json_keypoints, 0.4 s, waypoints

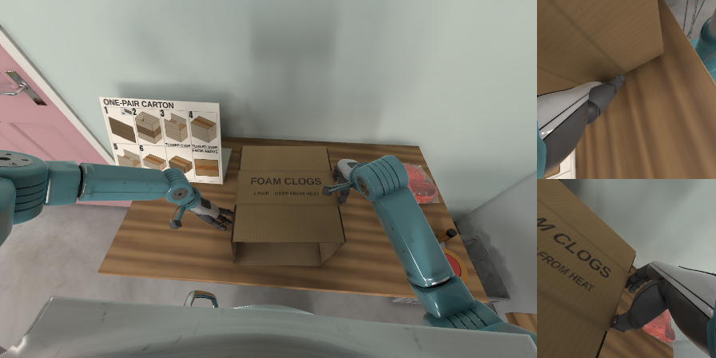R 454 -167 997, 0 0 -100, 100 -3 0, 61, tips 13 9 125, 21 85 125, 4 85 125. L 386 246 836, -17 40 -90, -36 83 43, 32, tips 56 -104 75, 26 -140 101, 8 -160 91. Base. Head 4 54. Camera 99 5 1515, 59 4 -81, 7 -100 0
{"right": {"points": [453.9, -167.6, 1116.8, 413.3, -166.3, 996.9, 493.8, -168.5, 996.7], "thumb": [13.4, 9.4, 124.7], "index": [20.9, 84.8, 125.1], "middle": [4.1, 84.9, 125.2]}, "left": {"points": [407.1, 198.3, 943.9, 377.0, 267.1, 846.8, 395.7, 224.4, 824.5], "thumb": [56.0, -103.6, 74.6], "index": [26.3, -140.3, 100.9], "middle": [8.0, -160.1, 91.4]}, "base": [0.0, 0.0, 0.000], "head": [0.070, 0.942]}

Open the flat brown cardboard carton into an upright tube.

{"right": {"points": [449.7, -107.3, 1108.9, 409.7, -105.5, 989.1, 488.8, -108.5, 988.8], "thumb": [15.4, 10.2, 124.1], "index": [20.6, 83.9, 125.4], "middle": [4.1, 85.3, 125.2]}, "left": {"points": [405.9, 198.1, 945.6, 376.4, 267.0, 848.1, 395.4, 222.5, 825.5], "thumb": [55.9, -103.6, 74.6], "index": [26.3, -143.6, 96.6], "middle": [7.1, -163.3, 87.2]}, "base": [0.1, -0.5, 0.000], "head": [0.068, 0.943]}
